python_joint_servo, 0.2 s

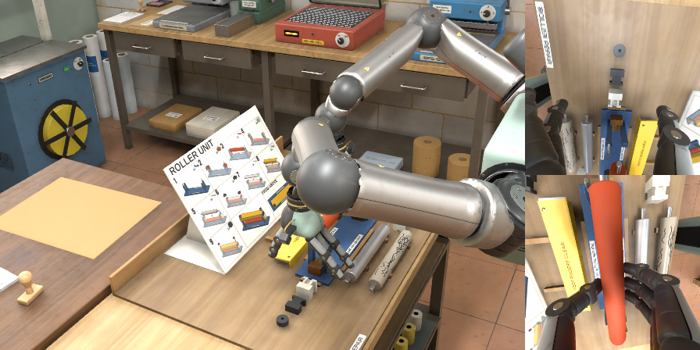R joints 122 7 -117 95 -65 35 -3, 489 -2 996, -11 0 -99, -99 0 11, 25, tips 0 -21 144, 23 22 146, 0 22 146, -23 22 146. L joints 126 46 -120 119 -75 19 -21, 467 243 991, 0 0 -100, 100 0 0, 126, tips 0 76 145, 23 -102 129, 0 -74 147, -23 -102 129. Torso joints 700. Base. Camera -54 1201 1825, 47 -73 -49, -86 -51 -5
right.servo_j([2.128, 0.120, -2.042, 1.664, -1.129, 0.616, -0.046])
right.gripper.move(0.025)
right.move_thumb(0.000, -0.021, 0.144)
right.move_index(0.023, 0.022, 0.146)
right.move_middle(0.000, 0.022, 0.146)
right.move_ring(-0.023, 0.022, 0.146)
left.servo_j([2.194, 0.805, -2.096, 2.076, -1.317, 0.335, -0.370])
left.gripper.move(0.126)
left.move_thumb(0.000, 0.076, 0.145)
left.move_index(0.023, -0.102, 0.129)
left.move_middle(0.000, -0.074, 0.147)
left.move_ring(-0.023, -0.102, 0.129)
torso.move(0.700)
base.move(0.000, 0.000, 0.000)

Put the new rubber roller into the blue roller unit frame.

right.servo_j([2.100, 0.116, -2.046, 1.669, -1.116, 0.585, -0.032])
right.gripper.move(0.010)
right.move_thumb(0.000, 0.009, 0.128)
right.move_index(0.023, 0.002, 0.139)
right.move_middle(0.000, 0.002, 0.139)
right.move_ring(-0.023, 0.003, 0.139)
left.servo_j([2.194, 0.806, -2.096, 2.078, -1.316, 0.335, -0.368])
left.move_thumb(0.000, 0.075, 0.145)
left.move_ring(-0.023, -0.103, 0.129)
